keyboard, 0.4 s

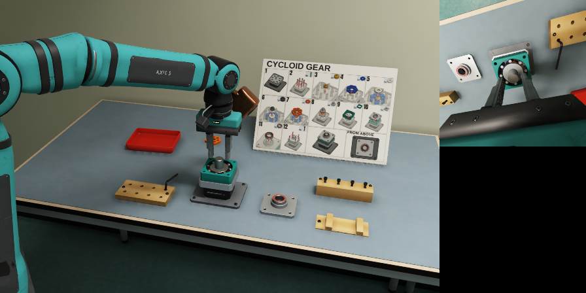R -6 619 1054, 0 100 0, -97 0 26, 35. Camera 749, 0 49 87, 100 1 0

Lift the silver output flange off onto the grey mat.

> f14 x3
